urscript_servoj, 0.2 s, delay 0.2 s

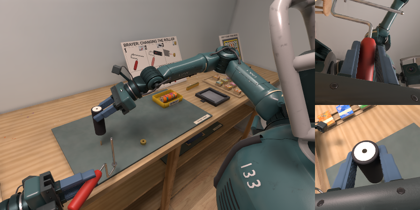R joints 108 37 -107 102 -93 23 18, 557 3 959, 49 71 -51, 82 -57 0, 34. L joints 47 47 -48 83 153 -90 5, 418 147 904, -41 -91 3, 3 1 100, 24. Torso joints 255. Base. Camera 160 285 1301, 44 -72 -54, -82 -56 7
servoj([1.8836, 0.6394, -1.8599, 1.7808, -1.6170, 0.4091, 0.3112]) # right
rq_move(175) # right
servoj([0.8287, 0.8133, -0.8382, 1.4410, 2.6686, -1.5701, 0.0870]) # left
rq_move(199) # left
set_torso([0.255])
set_base([0.000, 0.000, 0.0000])

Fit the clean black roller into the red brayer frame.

servoj([2.0625, 0.5315, -1.7584, 1.9630, -2.0127, 0.8448, 1.1247]) # right
rq_move(199) # right
servoj([0.8272, 0.8138, -0.8382, 1.4410, 2.6685, -1.5701, 0.0855]) # left
rq_move(235) # left
set_base([0.000, 0.000, 0.0001])
